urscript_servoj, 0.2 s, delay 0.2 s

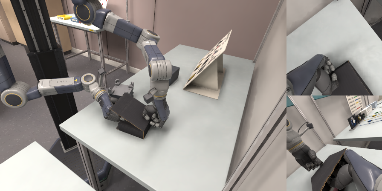R joints -50 15 -19 76 -64 -59 153, 448 190 54, 59 70 -39, 77 -64 2, 33, tips 13 14 124, 15 81 126, 6 44 74, -10 40 66, -21 39 60. L joints 43 67 -83 70 64 -88 57, 518 240 38, -49 -30 -82, -70 -43 57, 2, tips 17 -35 103, 18 -60 108, 6 -43 74, -10 -40 66, -21 -38 59. Torso joints 612. Base. Camera 904 -74 527, -65 48 -58, 58 82 3
servoj([-0.8715, 0.2666, -0.3297, 1.3291, -1.1187, -1.0363, 2.6705]) # right
rq_move(166) # right
set_thumb([0.013, 0.014, 0.124]) # right
set_index([0.015, 0.081, 0.126]) # right
set_middle([0.006, 0.044, 0.074]) # right
set_ring([-0.010, 0.040, 0.066]) # right
set_little([-0.021, 0.039, 0.060]) # right
servoj([0.7479, 1.1690, -1.4414, 1.2172, 1.1204, -1.5275, 1.0034]) # left
rq_move(250) # left
set_thumb([0.017, -0.035, 0.103]) # left
set_index([0.018, -0.060, 0.108]) # left
set_middle([0.006, -0.043, 0.074]) # left
set_ring([-0.010, -0.040, 0.066]) # left
set_little([-0.021, -0.038, 0.059]) # left
set_torso([0.612])
set_base([0.000, 0.000, 0.0000])

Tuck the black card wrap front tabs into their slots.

servoj([-0.8885, 0.1547, -0.3436, 1.4899, -1.1010, -1.0873, 2.6215]) # right
rq_move(162) # right
set_thumb([0.010, 0.012, 0.124]) # right
set_index([0.014, 0.081, 0.125]) # right
set_little([-0.021, 0.039, 0.059]) # right
servoj([0.7468, 1.1584, -1.4496, 1.2124, 1.1152, -1.5196, 1.0034]) # left
rq_move(243) # left
set_thumb([0.019, -0.032, 0.110]) # left
set_index([0.018, -0.059, 0.108]) # left
set_middle([0.006, -0.044, 0.074]) # left
set_ring([-0.010, -0.041, 0.065]) # left
set_base([0.000, 0.000, -0.0005])
